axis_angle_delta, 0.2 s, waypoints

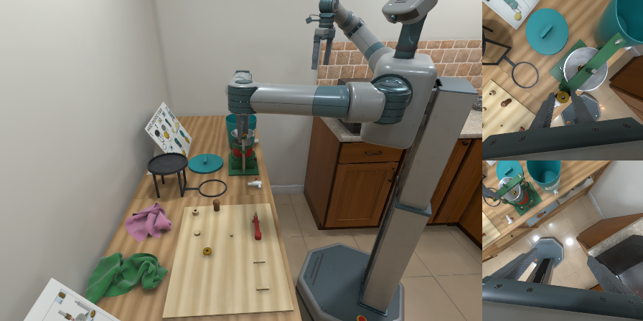R 396 -274 515, 0 0 -100, -19 -98 0, 128. L 642 88 238, 0 0 -100, -12 -99 0, 40. Base. Camera 93 1114 771, 41 -76 -51, -88 -47 -1

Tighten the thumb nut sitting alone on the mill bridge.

right position: 0.0 0.0 -0.1; rotation: 0.42 0.58 0.70 0.3
left rotation: 0.00 0.00 1.00 36.0
base: 0.0 0.0 0.0
